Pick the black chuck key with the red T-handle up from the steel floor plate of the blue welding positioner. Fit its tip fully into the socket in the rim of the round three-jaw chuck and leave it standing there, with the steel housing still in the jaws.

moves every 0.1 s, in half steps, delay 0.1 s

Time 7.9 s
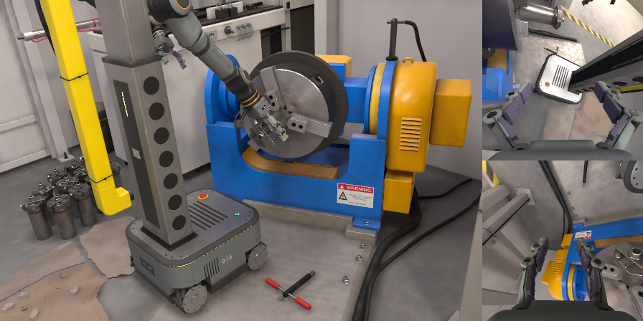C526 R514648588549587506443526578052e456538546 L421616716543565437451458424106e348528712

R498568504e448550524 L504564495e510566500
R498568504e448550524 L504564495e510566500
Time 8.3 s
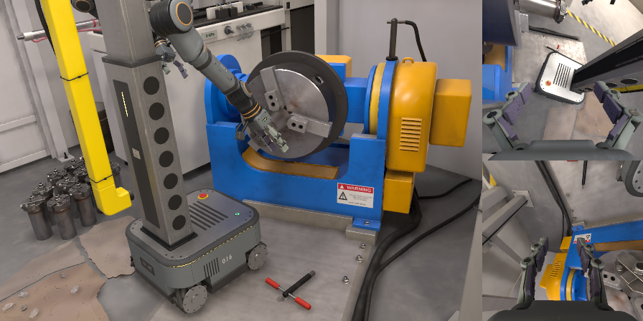C526 R514659588549587506443526578052e455548547 L421627716543565437451458424106e348539710

R497560502e451544517 L503556498e507552510
R498560504e451544517 L503554498e507552510
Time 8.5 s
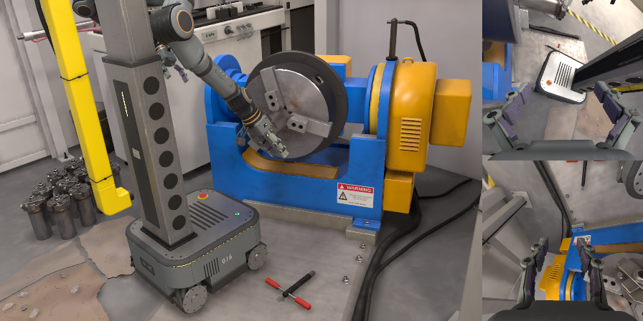C526 R514662588549587506443526578052e455551547 L421630716543565437451458424106e348541710

R499558503e453542516 L502554496e507550510
R499556503e453540513 L502550496e506548513
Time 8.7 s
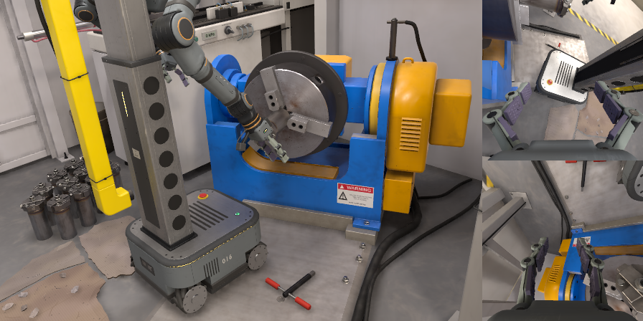C526 R514668588549587506443526578052e455558547 L421636716543565437451458424106e348548710

R498558501e453540513 L502552496e507550510
R497558502e453540513 L503552498e507550510
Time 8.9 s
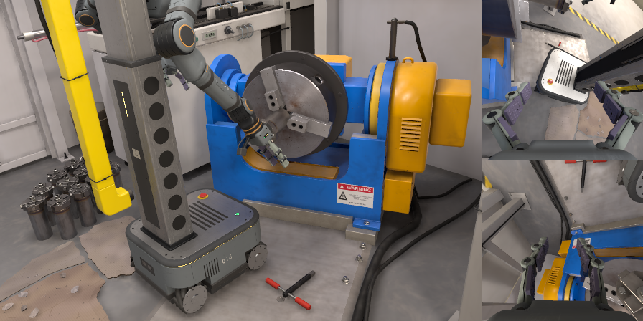C526 R515672588549587506443526578052e455562547 L421640716543565437451458424106e348552710

R497558502e453540513 L503552498e507550510
R498554504e455538512 L502550496e506548513
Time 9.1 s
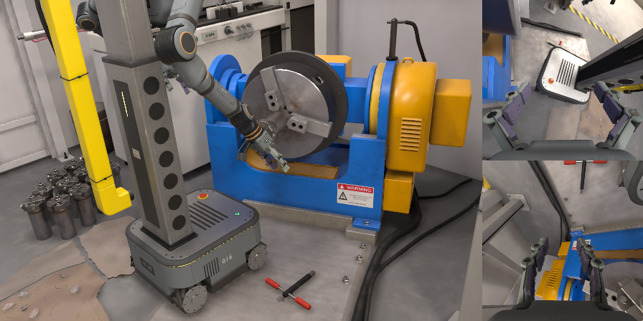C526 R514677588549587506443526578052e455567547 L421644716543565437451458424106e348557710

R497556502e456540514 L501554497e506552508
R499556503e456540514 L501554497e506552508
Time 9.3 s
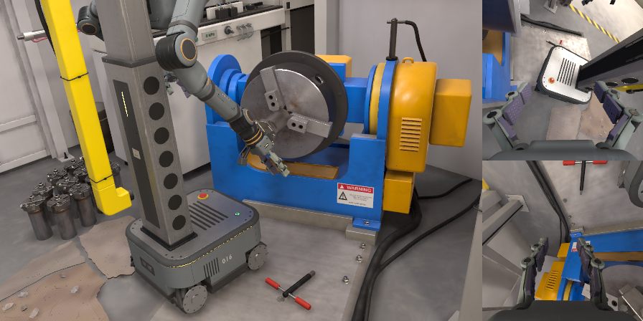C526 R514681588549587506443526578052e455571547 L421649716542565437451458424106e348561711

R498560501e456542514 L503554498e507556507
R499556503e458540512 L503552498e507552510
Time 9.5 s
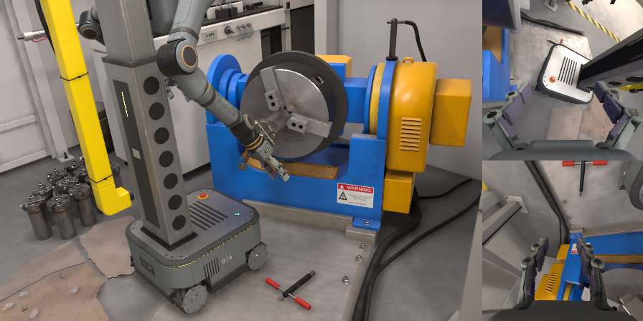C526 R514685588549587506443526578052e454575547 L421653716542565437451458424106e348565710

R497558502e458540512 L503552498e506554508
R498558504e458540512 L501552497e507554507
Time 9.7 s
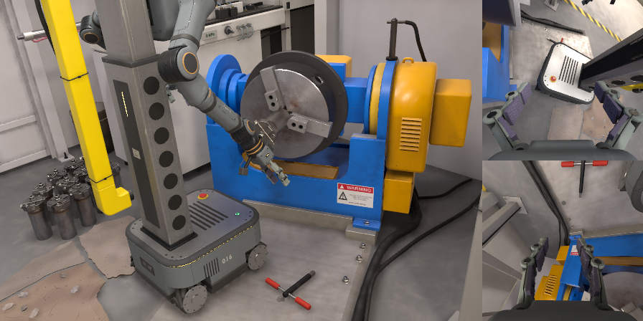C526 R514689588549587506443526578052e454578547 L421657716542565437451458424106e348567710

R498558501e458540512 L501552497e506554505
R499556503e459538511 L502552496e506554505
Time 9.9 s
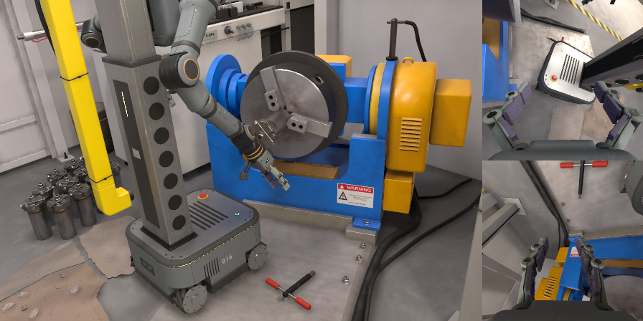C526 R514693588549587506443526578052e454582548 L421661716542565437451458424106e348572711

R498556501e461538510 L503552498e506554505
R499554503e460538509 L503550498e506552508
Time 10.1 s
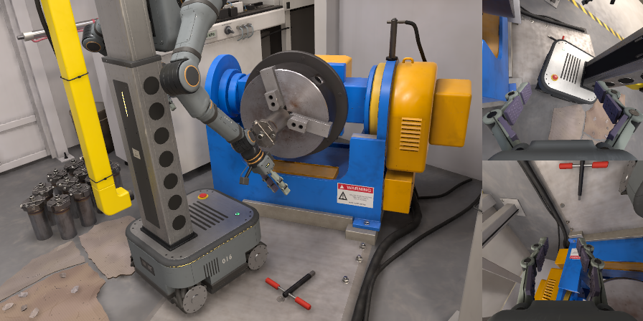C526 R514699588549587506443526578052e454589548 L421667716542565437451458424106e348578711

R498556501e461540510 L502552499e507554507
R499556503e460538509 L502550499e506552508
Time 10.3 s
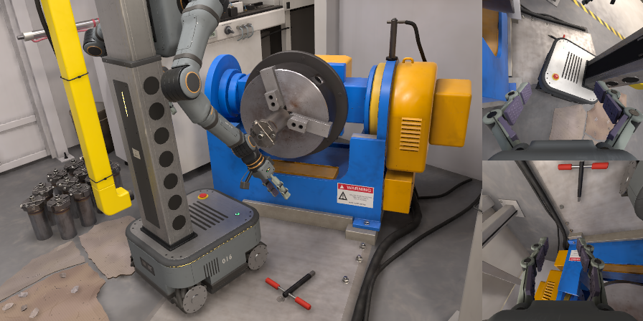C526 R514703588549587506443526578052e454593548 L421671716542565437451458424106e348582711

R497556502e461538507 L502550499e505552507
R498550504e462536505 L503544498e504546512
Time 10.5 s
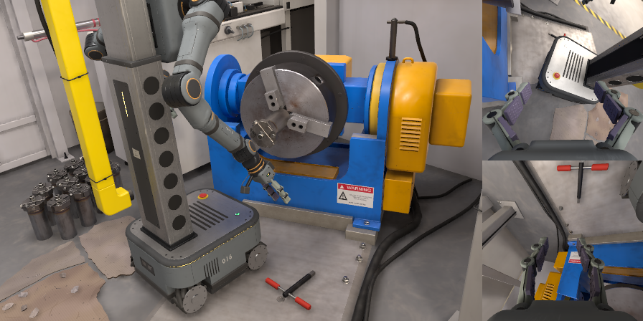C526 R514706588549587506443526578052e454595548 L421674716542565437451458424106e348585711

R498542501e462528502 L502538496e501536516
R499532503e463518503 L501528497e502528513
